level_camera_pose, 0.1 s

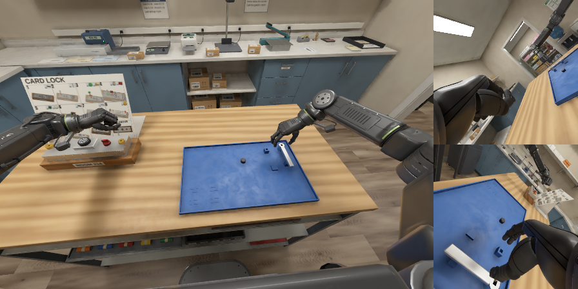R 271 460 419, -1 100 0, -100 -1 -10, 53, tips 13 6 105, 20 72 106, 5 72 105, -8 34 56, -18 33 50. L -366 379 435, 59 73 34, -67 68 -30, 0, tips 29 -54 85, 17 -35 54, 4 -34 54, -8 -32 49, -19 -32 46. Base. Head -5 48. Camera 551, 0 75 67, 100 0 0
R568615355499600500400499490053t500500500i500500500m500500500r500500500l500500500 L408595359559573534433568470000t500500500i500500500m500500500r500500500l500500500 B500500500 E500500

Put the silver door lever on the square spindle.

R567615355499600500400499490053l500500499 Lt500499500r500500501l500501500 B500475500
